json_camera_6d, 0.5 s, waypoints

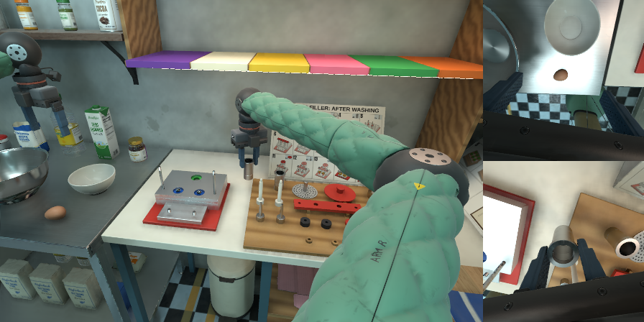R 25 5 865, 0 87 49, 92 -19 35, 39. L -557 -94 736, -1 87 49, 95 16 -28, 110. Base. Camera 551, 1 -87 -49
{"right": {"position": [0.025, 0.005, 0.865], "rotation": [-0.401, -0.447, 0.800, 0.916, -0.193, 0.351], "gripper": 0.039}, "left": {"position": [-0.557, -0.094, 0.736], "rotation": [0.324, -0.458, 0.828, 0.946, 0.164, -0.279], "gripper": 0.110}, "base": [0.000, 0.000, 0.000]}

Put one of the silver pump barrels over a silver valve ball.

{"right": {"position": [-0.092, -0.017, 0.833], "rotation": [-0.058, -0.487, 0.871, 0.998, -0.024, 0.053], "gripper": 0.031}, "left": {"position": [-0.558, -0.095, 0.736], "rotation": [0.324, -0.458, 0.828, 0.946, 0.164, -0.279], "gripper": 0.110}, "base": [0.000, 0.000, 0.000]}
